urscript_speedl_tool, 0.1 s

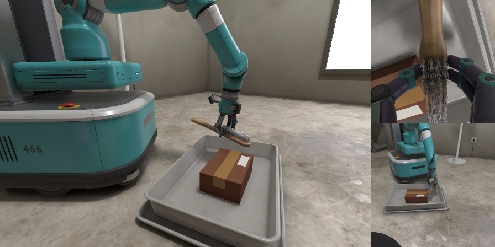R 133 220 591, -8 99 11, 75 -1 66, 24, tips 0 -18 121, 10 20 123, -10 20 123. Camera 333, -1 30 95, 100 2 0

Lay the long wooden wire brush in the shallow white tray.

speedl(in_tool([-0.031, -0.053, -0.046, -0.02, -0.03, 0.06]), a=5)
rq_move(232)
set_thumb([0.000, 0.000, 0.000])
set_index([0.000, 0.000, 0.000])
set_middle([0.000, 0.000, 0.000])
